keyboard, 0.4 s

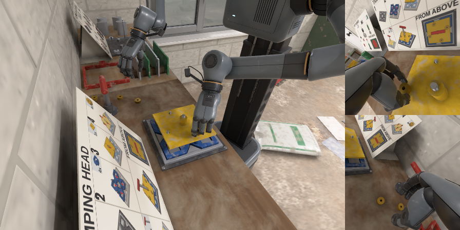R -153 410 743, 0 100 0, -55 0 -84, 45, tips 17 16 124, 26 78 125, 6 78 125, -15 78 121. L 99 460 445, 1 100 0, 26 0 96, 9, tips 16 -29 123, 25 -65 124, 6 -44 72, -13 -41 64. Camera 1324, 2 66 75, 100 -2 0

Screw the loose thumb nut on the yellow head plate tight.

L> a2 s2 e45 x9 thumb 1 -2 0 index 1 1 0 middle 0 0 -4 ring 0 0 -4
